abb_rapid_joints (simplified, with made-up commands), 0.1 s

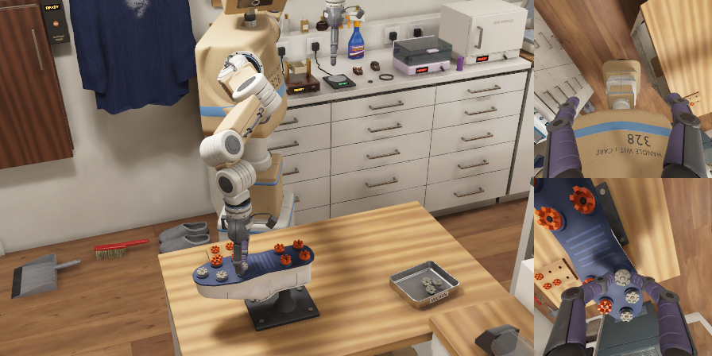R joints 123 61 93 55 72 30 -121, 104 -761 996, 0 0 -100, 0 -100 0, 19, tips 0 -19 146, 0 17 146. L joints 162 -16 -120 78 -40 77 -68, 283 -28 1268, 0 0 -100, 0 -100 0, 126, tips 0 75 146, 0 -74 147. Torso joints 559. Base. Camera 361 -1873 1880, -14 86 -50, 99 14 -4
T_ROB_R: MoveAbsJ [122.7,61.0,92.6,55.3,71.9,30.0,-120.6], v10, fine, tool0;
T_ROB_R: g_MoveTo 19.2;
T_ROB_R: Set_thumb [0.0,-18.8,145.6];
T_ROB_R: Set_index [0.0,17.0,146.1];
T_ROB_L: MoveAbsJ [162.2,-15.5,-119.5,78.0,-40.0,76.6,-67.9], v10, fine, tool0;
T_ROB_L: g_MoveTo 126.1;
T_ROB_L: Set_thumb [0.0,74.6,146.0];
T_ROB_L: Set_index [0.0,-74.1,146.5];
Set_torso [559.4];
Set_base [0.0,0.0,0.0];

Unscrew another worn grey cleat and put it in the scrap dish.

T_ROB_R: MoveAbsJ [124.0,60.7,91.3,55.0,72.7,30.6,-120.1], v60, fine, tool0;
T_ROB_R: g_MoveTo 4.2;
T_ROB_R: Set_thumb [0.0,-3.4,139.6];
T_ROB_R: Set_index [0.0,-6.0,136.1];
